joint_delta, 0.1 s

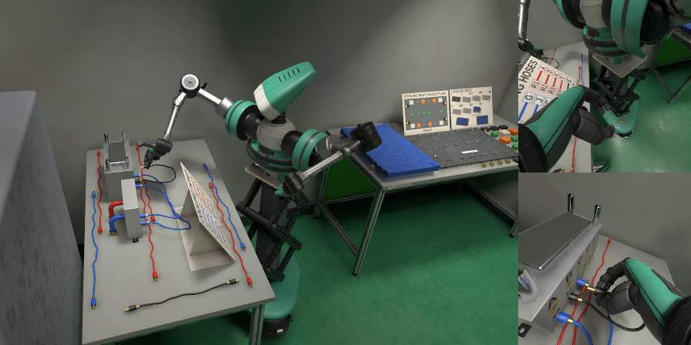R joints -28 122 2 113 -108 83 -10, 382 -514 990, 25 -23 -94, -53 -84 6, 13, tips 15 31 124, 24 58 126, 7 60 125, -10 43 56, -22 42 51. L joints -2 132 0 117 -20 88 94, 253 291 1143, -35 20 -92, 32 94 9, 29, tips 15 -25 124, 24 -69 125, 7 -68 125, -10 -40 66, -21 -39 60. Torso joints 321. Base. Camera 1307 917 2093, -65 -51 -56, -65 76 8

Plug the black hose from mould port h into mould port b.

R439515542443509481497487t502514496i498493498m499494498r500500500l500500500 L501500499501500500500501t500500500i500500500m500499500r500500500l500499499 B500500500
